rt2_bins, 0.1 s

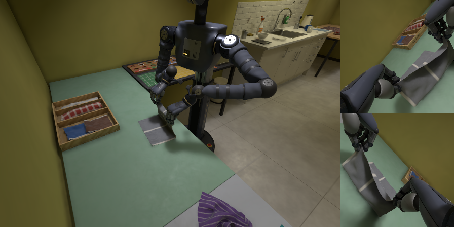R 397 -51 119, 14 -7 -99, 99 -9 15, 0, tips 12 43 125, 17 52 126, 4 51 126, -13 47 122, -27 49 110. L 486 137 128, 14 -7 -99, -76 64 -16, 0, tips 16 -43 124, 22 -56 126, 4 -51 125, -12 -47 121, -28 -49 110. Base. Camera 1058 568 732, -63 -48 -61, -62 78 2

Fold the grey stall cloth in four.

0 131 127 127 133 134 128 255 128 128 128 128 128 128 128 128 128 128 128 128 128 128 128 131 126 127 131 136 127 253 128 128 128 128 128 128 128 128 128 128 128 128 128 128 128 128 128 128
